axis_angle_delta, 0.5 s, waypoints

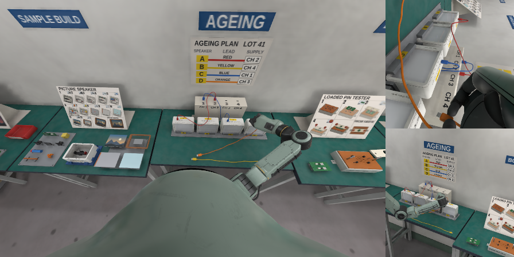R 600 -414 957, 83 -21 -51, 30 95 9, 0, tips 22 42 129, 24 68 131, 8 54 76, -13 52 68. Base. Camera 102 -2 1575, 58 -1 -81, -2 -100 0

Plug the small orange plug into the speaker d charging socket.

position: 3.0 -0.2 -2.3; rotation: -0.22 -0.49 0.84 16.9; gripper: 0.0; thumb: 0.0 0.3 -0.1; index: 0.1 -0.4 -0.2; middle: 0.0 -0.1 0.3; ring: 0.0 -0.1 0.2
